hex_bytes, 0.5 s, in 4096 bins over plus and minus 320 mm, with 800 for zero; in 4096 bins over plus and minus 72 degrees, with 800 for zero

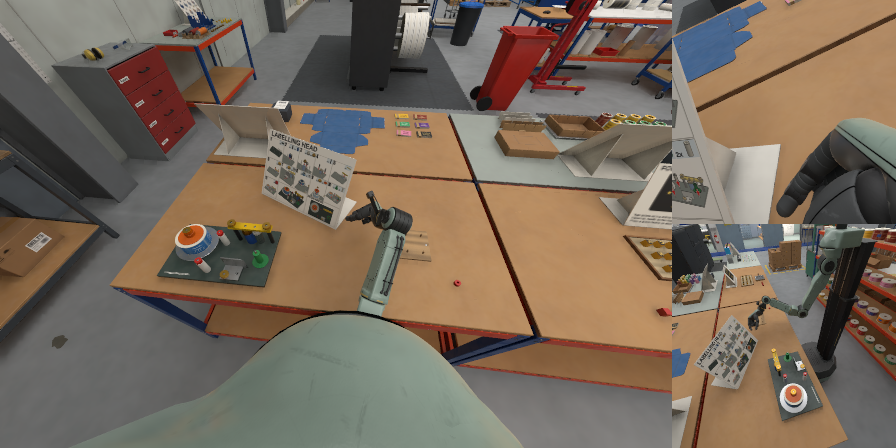R 66 677 572, -74 62 26, 55 33 77, 17, tips 19 31 148, 20 81 150, 8 52 89, -14 48 80. Base. Head 7 52. Camera 769, 0 79 62, 100 0 0

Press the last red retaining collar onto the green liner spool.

61B80256E77569D7BDDAB800800800800800800800800800800800800800800800800800
